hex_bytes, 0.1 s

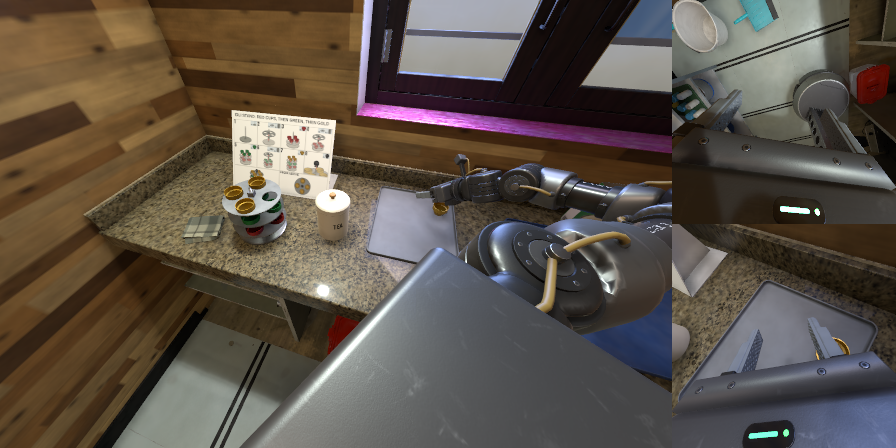R 316 488 607, -33 64 69, 90 0 43, 64. L -531 359 -183, 0 100 0, 73 0 68, 110. Base. Head -43 47. Camera 601, 0 73 68, 100 0 0

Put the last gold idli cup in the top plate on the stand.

7628EF8087F180781F6A2800800800800800800000800800800800800
